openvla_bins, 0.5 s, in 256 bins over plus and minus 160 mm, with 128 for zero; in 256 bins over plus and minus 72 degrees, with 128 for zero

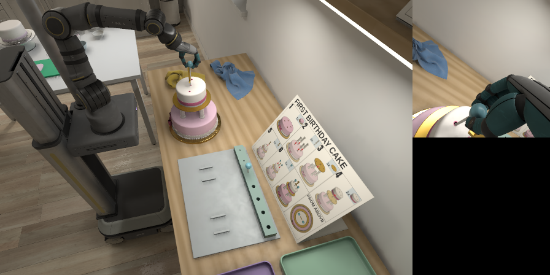R -65 -286 988, -1 58 81, 100 -5 5, 13, tips 14 26 104, 20 52 105, 5 51 104. Base. Camera 882, -4 -63 -77

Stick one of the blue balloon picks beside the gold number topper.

127 125 123 128 128 129 1 128 128 128 128 127 128 128 129 129 128 128 128
